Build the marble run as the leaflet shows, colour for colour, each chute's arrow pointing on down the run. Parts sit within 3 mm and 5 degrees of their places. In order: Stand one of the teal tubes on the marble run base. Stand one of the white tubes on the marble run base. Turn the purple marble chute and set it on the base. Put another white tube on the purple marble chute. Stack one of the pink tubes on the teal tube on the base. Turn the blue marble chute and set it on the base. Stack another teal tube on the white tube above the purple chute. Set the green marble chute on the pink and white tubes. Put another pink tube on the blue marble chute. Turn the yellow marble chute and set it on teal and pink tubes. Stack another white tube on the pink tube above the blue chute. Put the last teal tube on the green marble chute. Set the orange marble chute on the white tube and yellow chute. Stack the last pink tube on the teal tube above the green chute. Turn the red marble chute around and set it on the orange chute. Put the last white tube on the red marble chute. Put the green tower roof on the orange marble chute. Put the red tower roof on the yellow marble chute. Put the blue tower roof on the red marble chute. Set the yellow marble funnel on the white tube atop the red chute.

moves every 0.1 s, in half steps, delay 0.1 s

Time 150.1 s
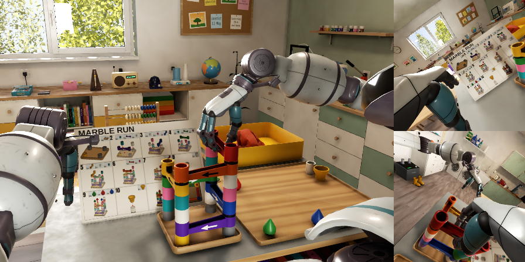C517 R519586498501600499406500467026t521534653i534581654m509581654e650562513 L418600468495598520524521405119t522514652i530370654m506370654e438586324

R507436505t500496500i500504500m500504500e496464493
R525442514500502500500t500495500i500505500m500505500
R548460527500504500500
R574492543499506498500
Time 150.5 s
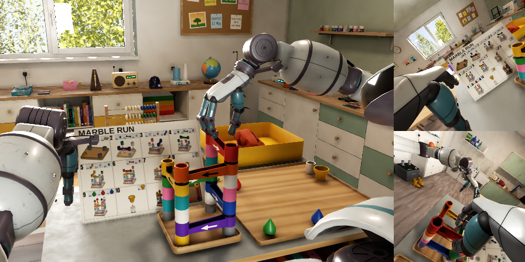C517 R519576499500600499406500467036t521530653i534587654m509586654e650556512 L418600468495598520524521405119t522514652i530370654m506370654e438586324

R592516556500508500500e584518497
R601536565500512500500e600526493
R602544567500514500500e605530489
R600550568499514498500e596534486
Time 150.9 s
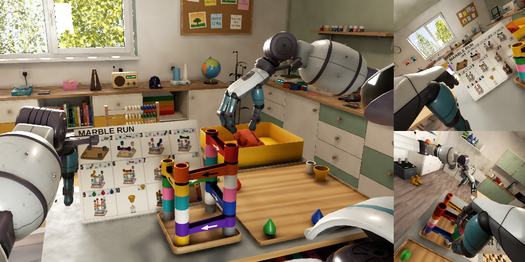C517 R537576510500600499404500472043t521526653i534590654m509590655e666560511 L418600468495598521524521405119t522514652i530370654m506370654e438586324

R597550571499516498500e592534482
R594552573499516498500e588536479
R593550576502518499500e580528477
R592550579502518499500e573528476
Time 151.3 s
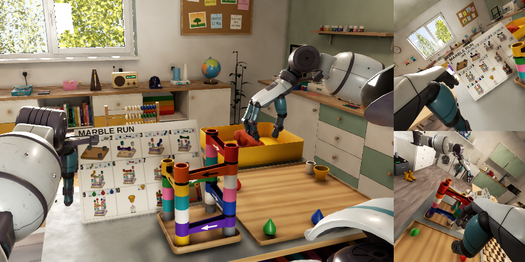C517 R555585521500600499402500482043t521526653i534590654m509590655e685567508 L418600468495598521524521405119t522514652i530370654m506370654e438586324

R590548579502518499500e568524474
R587550581499518498500e561526475 Le500502500
R583548583500518500500e555524476
R582554586499518498500e547524478
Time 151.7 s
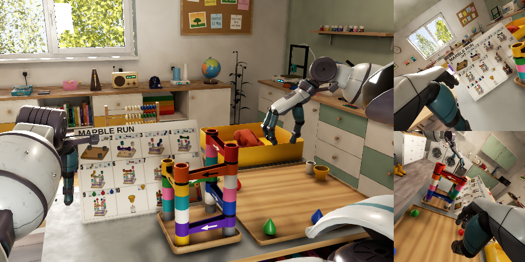C517 R575596539500600499400500495043t521526653i534590654m509590655e700572503 L418599468495598521524521405119t522514652i530370654m506370654e438585324

R580548589502518499500e541518479
R580548589502518499500e532518484
R578552590502518499500e525520487
R574550595502516499500e516516492
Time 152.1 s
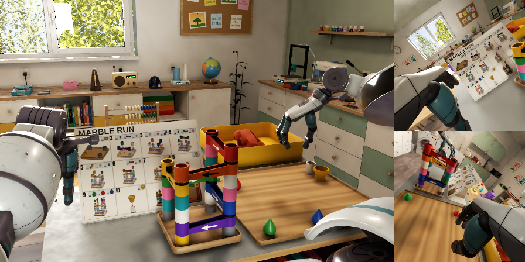C517 R592607557500600498400501508043t521526653i534590654m509590655e708577499 L418600468495598521524521405119t522514652i530370654m506370654e437587324

R572548596502516499500e509512495
R570552597502516499500e502516499
R566550599502514499500e493516504
R562552594502512499500e485512510
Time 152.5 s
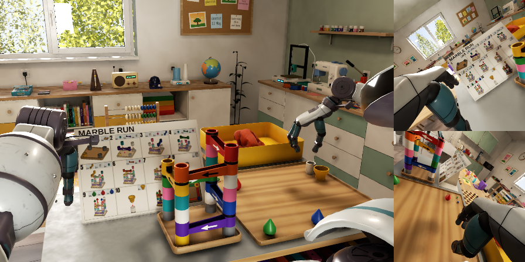C517 R606617576500600498402501519043t521526653i534590654m509590655e711580497 L418600468495598521524521405119t522514652i530370654m506370654e438586324

R552552583502510499500
R538546566502508499500
R524536542
R510524520
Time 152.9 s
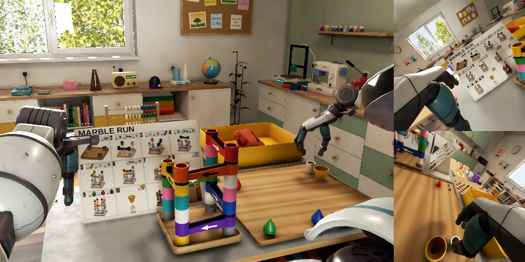C517 R617626591500600498403501526043t521526653i534590654m509590655e707583499 L418600468495598520524521405119t522514652i530370654m506370654e438586324

R501510506
R498502501
hold
hold
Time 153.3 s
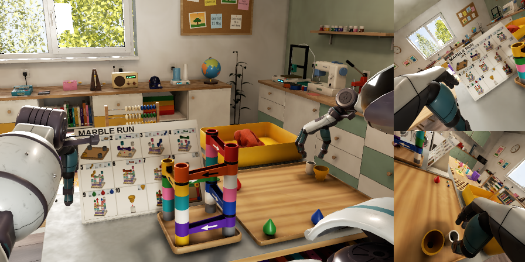C517 R619630595501600499404501527043t521526653i534590654m509590655e706585500 L418600468495598520524521405119t522514652i530370654m506370654e438586324

R500518500
R498536501
R498552501500502500500
R498550501e504514495
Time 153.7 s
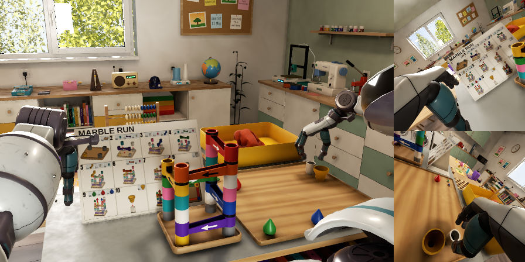C517 R619632595501600499404501527043t521526653i534590654m509590655e706586500 L418600468495598521524521405119t522514652i530370654m506370654e438586324

R502540499e504508498
R502526499e502504499
R499514498
hold
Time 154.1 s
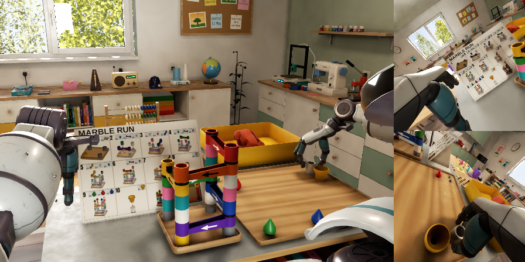C517 R619641595501600499404501527043t521526653i534590654m509590655e707588499 L418600468495598520524521405119t522514652i530370654m506370654e438586324

hold
hold
Rt501505500i500497500m500496500
Rt501506500i500493500m500495500
Rt500506500i500495500m500495500
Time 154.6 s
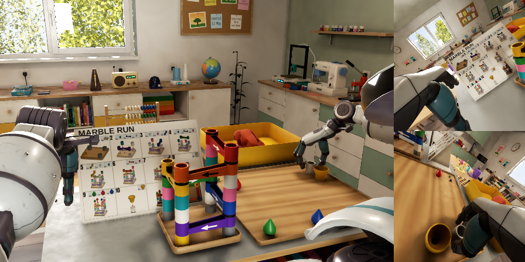C517 R619642595501600499404501527043t521526653i534590654m509590655e707588499 L418600468495598520524521405119t522514652i530370654m506370654e438586324

Rt500504500i500495500m500495500
Rt500499500i500499500m500498500
Rt501511497i499495499m500495498
Rt502524493i499490497m499490496
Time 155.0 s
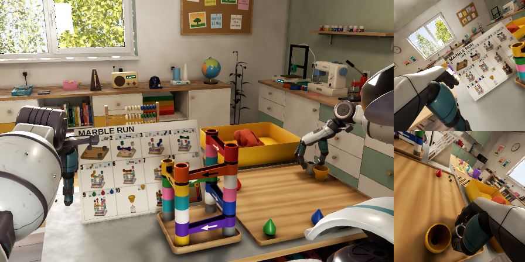C517 R619642595501600499404501527032t521531653i534583655m509584655e707588499 L418600468495598520524521405119t522514652i530370654m506370654e438586324

R500498500t503531490i498486496m499486494
R500482500t502523493i499489497m499489496
R496460497t502520495
R485434488t501519495i499490498
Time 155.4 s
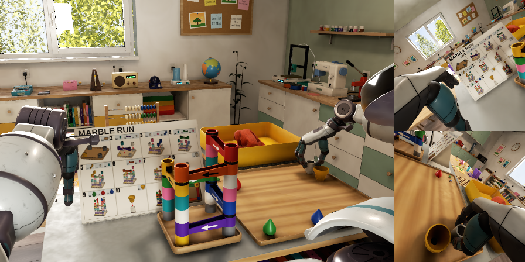C517 R619640595501600499404501527028t522535652i534582654m509584654e707588499 L418600468495598520524521405119t522514652i530370654m506370654e438586324

R467420474m500490497
R445414459t501518495i499491498e498468501
R426418444t501517496i499492498m500491497e493468504
R414426434e489470505
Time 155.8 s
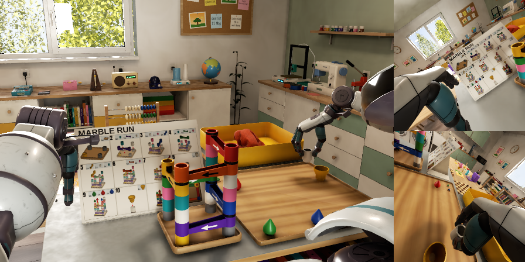C517 R611625589501600499404501527028t521534653i534582654m509584654e707583500 L418600468495598520524521405119t522514652i530370654m506370654e438586324

R411432431t502519495i498491497m499490496e482474509
R410440429e477476512
R408438430t502522494i499489497m499488496e476472510
R407440429
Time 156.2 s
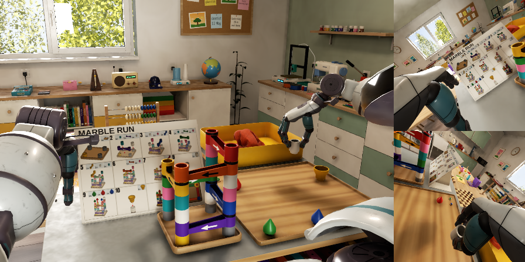C517 R593611575501600499404501528028t521534653i533582654m509583654e704578501 L418600468495598520524521405119t522514652i530370654m506370654e438586324

R408438430t502523493m500488496
R407438429i498489497
R408438430e455468517
R408438430t502522494e452460516
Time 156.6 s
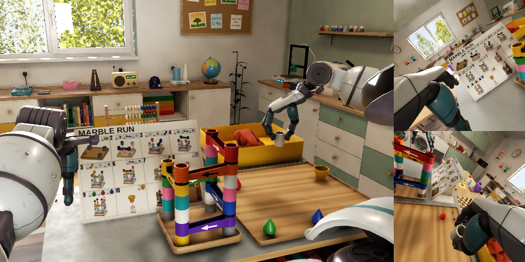C517 R574599561501600499404501528028t521534653i534581654m509583654e696573504 L418600468495598520524521405119t522514652i530370654m506370654e438586324

R408438430e445460515 Le500498500
R407436429499498503500e437464517
R407438429t502515496i499493498m500492497e433458514
R410444429m500492498
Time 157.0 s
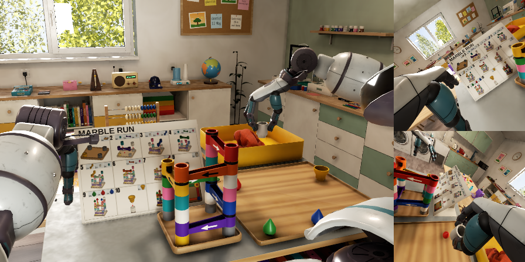C517 R555586547501600499404501527028t521534653i534581654m509583654e685565508 L418599468495598520524521405119t522514652i530370654m506370654e438586324

R408440430t501515497
R407438429
R407438429e419452504
R408438430e416444498
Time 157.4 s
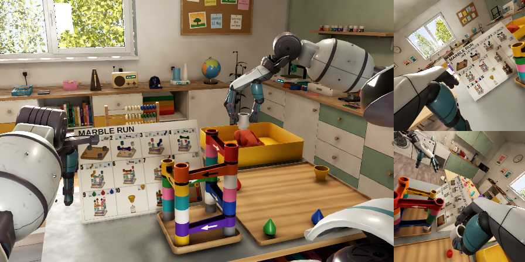C517 R537574533501600499404501527029t521533653i534582654m509583655e670557510 L418600468495598520524521405119t522514652i530370654m506370654e437586324

R411442431e419446495
R420454436t501514497i499494499
R430466446m499493498
R449484463t501513497
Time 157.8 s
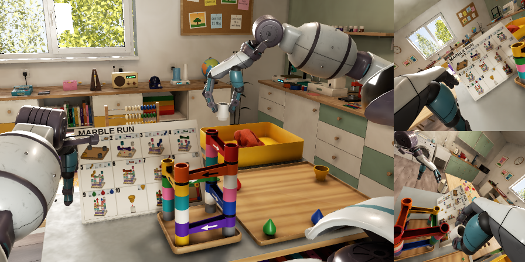C517 R520563520501600499404501527029t521533653i534582654m509583655e654547509 L418600468495598520524521405119t522514652i530370654m506370654e438586324

R468498476
hold
R498502496t501511498i499494499
hold
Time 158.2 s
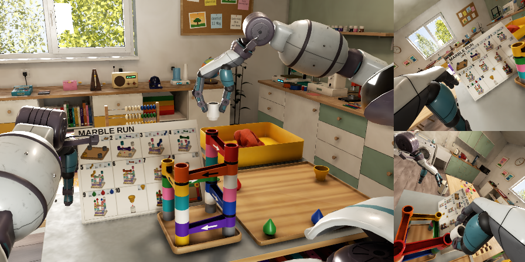C517 R514562516501600499404501527029t521533653i533582655m509583655e646545509 L418600468495598520524521405119t522514652i530370654m506370654e438586324

Ri500495499m500494498
Rt501511497
R497510499t501510498i500496499
R495526494t501509498m500495498
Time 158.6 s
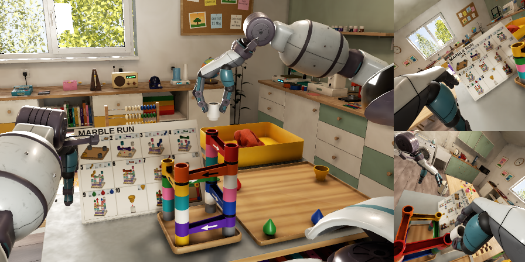C517 R514563516500600499404500527029t521533653i534582655m509583655e647545509 L418600468495598520524521405119t522514652i530370654m506370654e438586324

R494540492e499508503
R495540496502500499500
R498530501t501510498
R500522500500500500500
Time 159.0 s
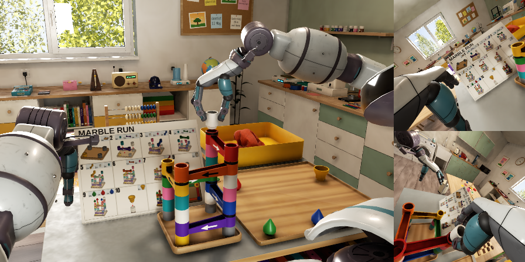C517 R513570515501600500404501527029t522533653i534582655m509583655e647547509 L418600468495598520524521405119t522514652i530370654m506370654e438586324

R502516499
R500512500
R500510500
R500510500
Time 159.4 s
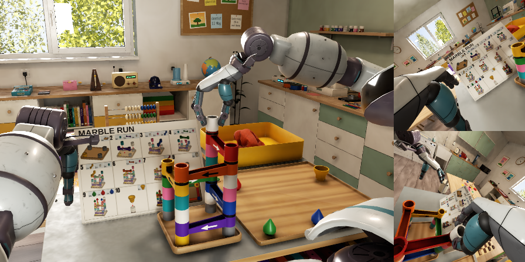C517 R513573515501600500404501527029t522533653i534582655m509583655e648549510 L418600468495598520524521405119t522514652i530370654m506370654e438586324

hold
R500504500
Rt501512497i499495498m500494498
Rt501513497i499494498m500493498
Rt501515496i499493498
Rt501512497i499495499m500494498
Rt500504499i500498499m500498499
Rt500499500i500501500m500501500
hold
Rt500499500i500501500m500501500
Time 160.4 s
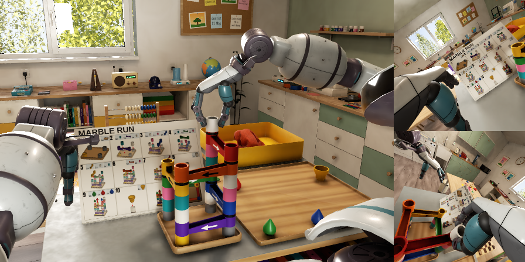C517 R513574515501600500404501527031t522532653i534582654m509584655e648549510 L418600468495598520524521405119t522514652i530370654m506370654e438586324

Rt500499500i500501500m500501500
R500498500t500497500i500503500m500503500
R500480500t500493500i500506500m500506500
R500458500t500495500m500505500
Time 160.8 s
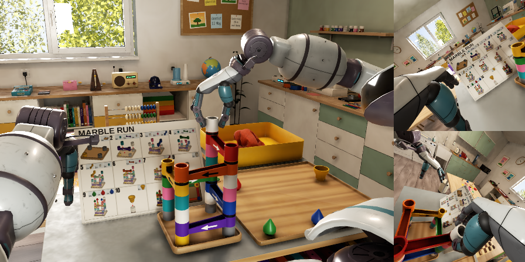C517 R513574515501600500404501527034t522531653i534584654m509586655e648549510 L418600468495598520524521405119t522514652i530370654m506370654e438586324

R506438495i500504500m500502500e497468490
R516434487e505464488
R540450473e531472491
R565478460e558490495
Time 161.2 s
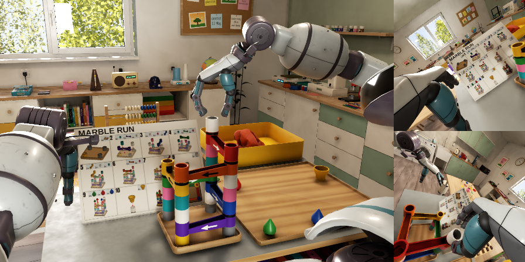C517 R514563514501600500404501527044t521526653i534590654m509590655e648544509 L418600468495598520524521405119t522514652i530370654m506370654e438586324

R590506443e586504496
R603528434e599518496
R609542428e606524493
R607550429e606526488
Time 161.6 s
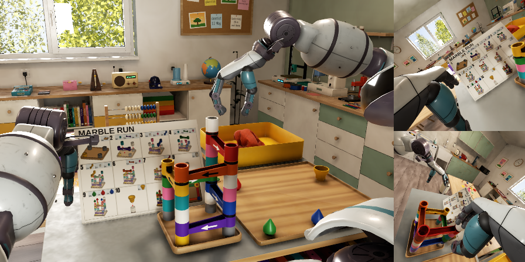C517 R527562505500600500404500527044t521526653i534590654m509590655e663544508 L418600468495598521524521405119t522514652i530370654m506370654e438586324

R601562434
R591576442
R566592457
R539604475e546544494
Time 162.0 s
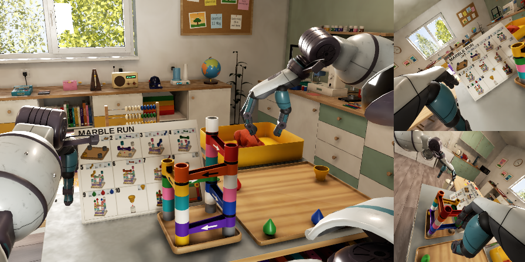C517 R550575490500600501404500527044t521526653i534590654m509590655e684551505 L418600468495598521524521405119t522514652i530370654m506370654e438586324

R515620490e527546500
R503630496e518552504
R500636500499500498500e511560508
R501634502e507560505
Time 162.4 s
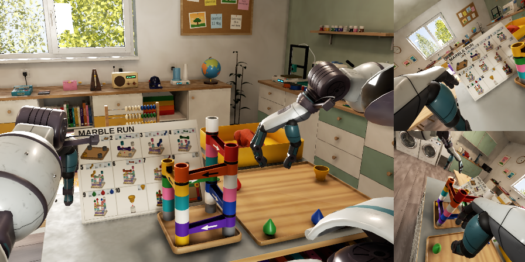C517 R555598487501600500404501527044t521525653i534590654m509590655e691561505 L418600468495598521524521405119t522514652i530370654m506370654e438586324

R503624501e509556504
R502606499e508548503
R502580499e505538502
R499556498e501526502
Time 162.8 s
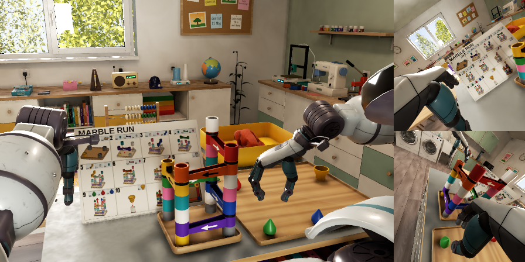C517 R556622487501600500404501527044t521525653i534590654m509590655e693572506 L418600468495598520524521405119t522514652i530370654m506370654e438586324

R499528498
R500512500
hold
hold
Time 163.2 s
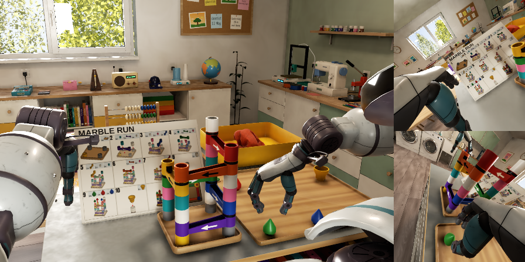C517 R556630486501600500404501527044t521525653i534590654m509590655e693576506 L418600468495598520524521405119t522514652i530370654m506370654e438586324

hold
R500518500
R499538498
R499556498498500501500
R498558501
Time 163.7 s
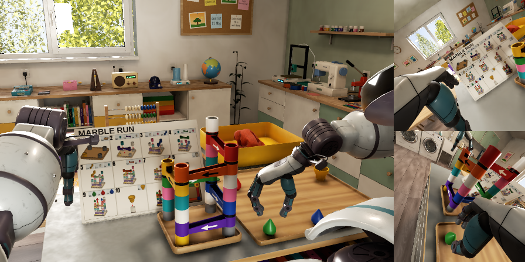C517 R556634486501600500404501527044t521525653i534590654m509590655e693578506 L418600468495598521524521405119t522514652i530370654m506370654e438586324

R500554500e500522500
R502542499
R500526500
R500518500
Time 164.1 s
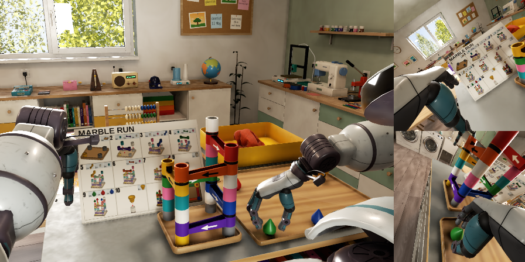C517 R556644486501600499404501527044t521525653i534590654m509590655e693582506 L418600468495598520524521405119t522514652i530370654m506370654e438586324

hold
hold
hold
Rt500503500i500499500m500498500
Rt500506500i500495500m500495500
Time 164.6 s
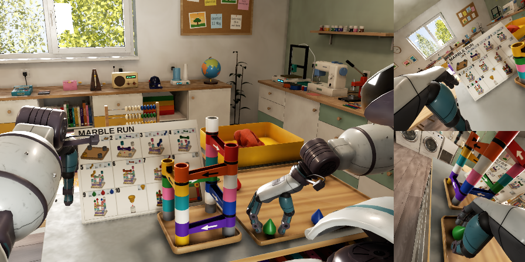C517 R556646486501600499404501527044t521526653i534590654m509590655e693584506 L418600468495598520524521405119t522514652i530370654m506370654e438586324

Rm500495500
Rt500505500i500496500m500494500
Rt500504500i500496500m500495500
Rt500499500i500496500m500499500
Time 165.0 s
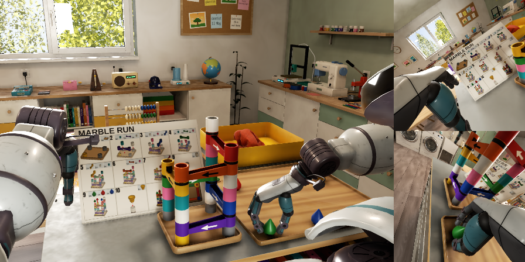C517 R556646486501600499404501527033t522531653i534585654m509584655e693584506 L418600468495598520524521405119t522514652i530370654m506370654e438586324

Rt500505499i499498500m499497499
Rt501518495i499494498m499491496
Rt502526492i498491497m499488495
R500496500t501519495i499493498m500491497
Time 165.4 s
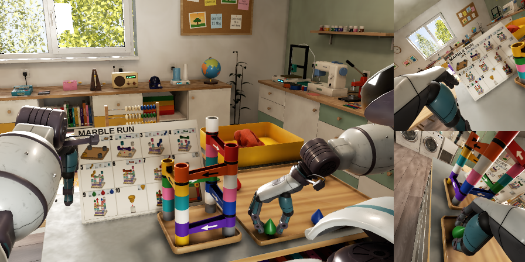C517 R556646486501600499404501527031t522532653i534583654m509583655e693584506 L418600468495598520524521405119t522514652i530370654m506370654e438586324

R500478500i499492498m500490497
R500452500
R500428500
R500410500e499452498
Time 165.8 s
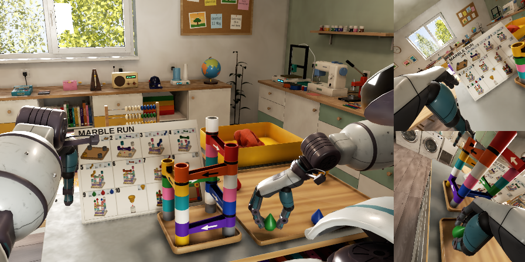C517 R556640486501600499404501527029t522533653i534583654m509583655e693582506 L418600468495598520524521405119t522514652i530370654m506370654e438586324

R500394500e496442497
R498378501e496440497
R498372501t501520495i499491498m499489496e494440496
R500368500t501522494i498490498m499488496e490438494
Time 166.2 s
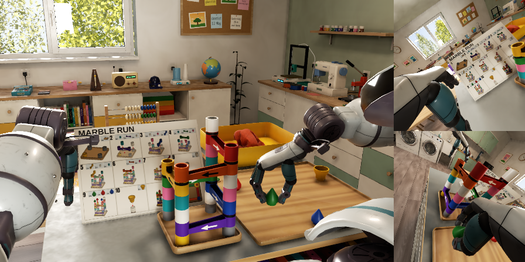C517 R556618487500600499404501527029t522533653i534583654m509583655e693572506 L418600468495598520524521405119t522514652i530370654m506370654e438586324

R500368500t501523493i498489497m499487495e490438494
R500370500t502522494
R498374501t502521494i499490497m500488496
R497380499e479448495
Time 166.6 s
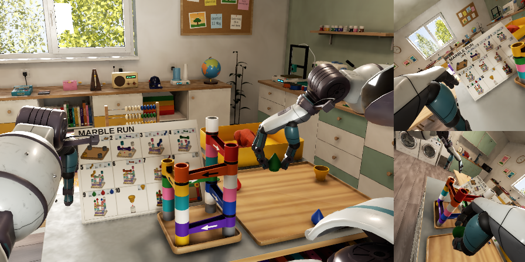C517 R555592487500600499404501527029t521534653i533583654m508583654e691560505 L418600468495598520524521405119t522514652i530370654m506370654e438586324

R489396497e471448497
R474414493t501518495i499492498m500489496e460452500
R444440488t501516496i499493498m500491497e432454508
R414462481t500514497i499494499m500492497e408458514
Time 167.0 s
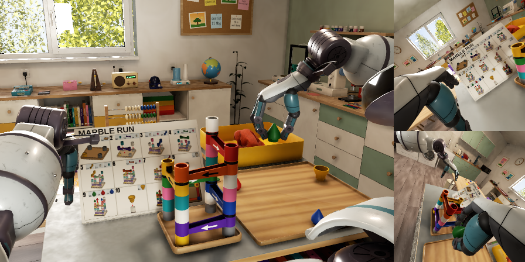C517 R552572486500600499404501527029t522533653i534583654m509583655e686550504 L418600468495598520524521405119t522514652i530370654m506370654e438586324

R389482476t501515496m499491497e387462516
R377500471e378470513
R372512469t501518496i499493498m500490497e374476509
R372514469t501519495i499491497m500489496e373480502
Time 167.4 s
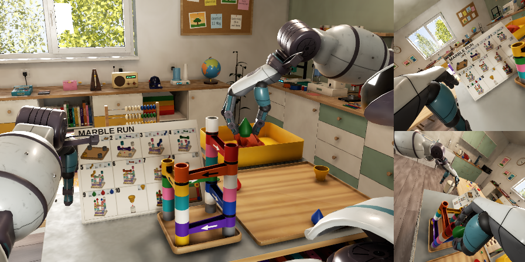C517 R530569481502600499404502527030t521533653i534583654m509583655e665542507 L418600468495598520524521405119t522514652i530370654m506370654e438586324

R372516469t501520495e375484497
R375518472e378488491
R387520473e391496489
R405522477e410500488
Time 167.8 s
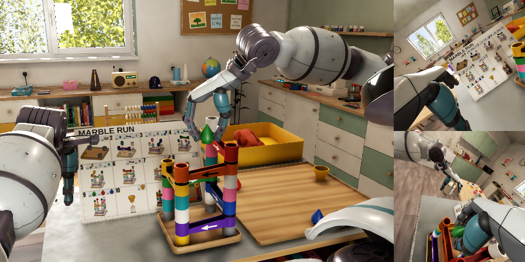C517 R505572475502600499404502527029t521533653i534583654m509583655e639539506 L418600468495598520524521405119t522514652i530370654m506370654e438586324

R434524485e440506493
R461522493e464506496
R483514498501500502500
Rt501514497i499495499m500492497
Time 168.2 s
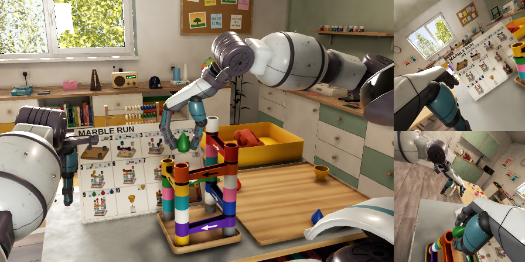C517 R492576472502600499404502527029t521533653i534583654m509583655e625539504 L418600468495598520524521405119t522514652i530370654m506370654e438586324

hold
hold
R500520496
R498536492
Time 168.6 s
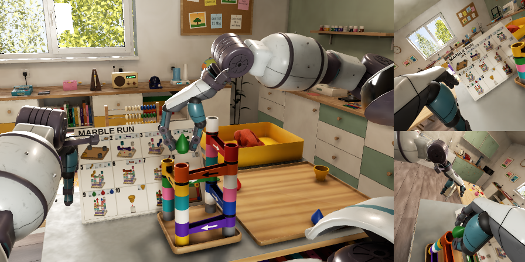C517 R492577472501600500404501527030t521533653i534583654m509583654e624539504 L418600468495598520524521405119t522514652i530370654m506370654e438586324

R496544493
R495536496
R498526496
R501518497
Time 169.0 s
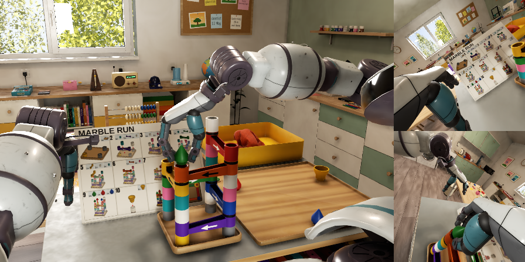C517 R492585471501600500404501527030t521533653i534583654m509583654e623543505 L418600468495598520524521405119t522514652i530370654m506370654e438586324

R500512500e505502502
R500512500e503502501
R500510500e503500501
R500508500
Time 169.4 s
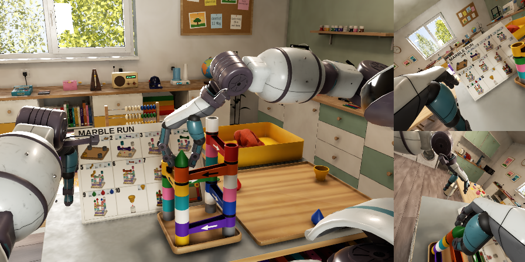C517 R492588471501600500404501527030t521533653i534583654m509583654e624544506 L418600468495598520524521405119t522514652i530370654m506370654e438586324

R500504500
hold
R500504500t501517495i499493498m499490497
Rt502519495i498492498
Rt502521494i498491498m499489496
